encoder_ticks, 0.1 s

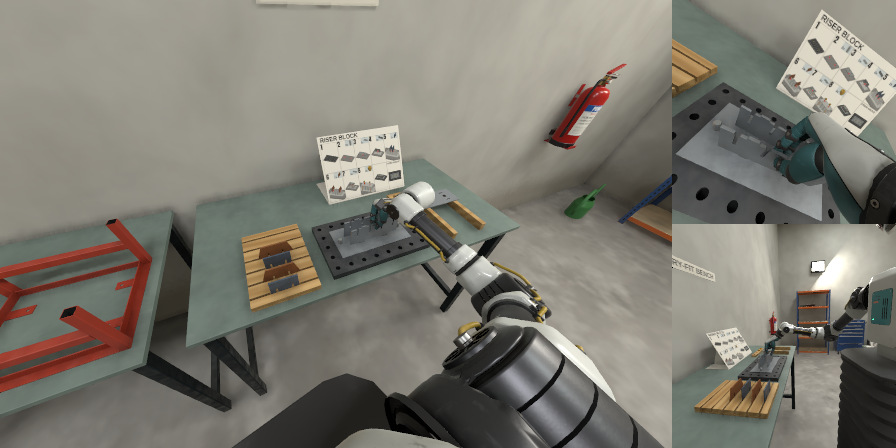R joints 9 53 96 49 -61 19, 495 -490 80, 6 13 -99, 98 -19 4, 0, tips 15 37 124, 24 50 125, 7 52 125, -10 40 60, -21 40 54. Torso joints 373. Base. Head -32 42. Camera 73 -51 636, 62 -39 -68, -53 -85 1
2146,2650,3140,2609,1351,2262,0,15,37,124,24,50,125,7,52,125,-10,40,60,-21,40,54,373,0,0,2048,1684,2525

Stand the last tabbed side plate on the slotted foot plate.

2149,2649,3140,2606,1348,2265,0,19,60,114,20,39,120,5,41,119,-10,40,59,-20,40,54,373,0,0,2048,1685,2525
